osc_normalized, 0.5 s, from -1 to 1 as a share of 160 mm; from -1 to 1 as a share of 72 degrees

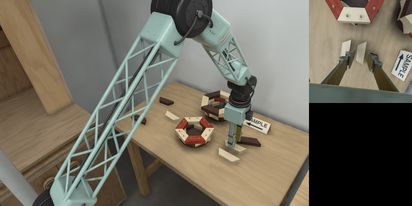R 803 -118 65, 0 0 -100, 100 7 0, 48. Base. Camera 44 -459 927, 52 62 -60, 70 -71 -13

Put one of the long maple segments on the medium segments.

[-0.002, 0.000, -0.189, 0.000, 0.000, 0.000, 0.46, 0.000, 0.000, 0.000]
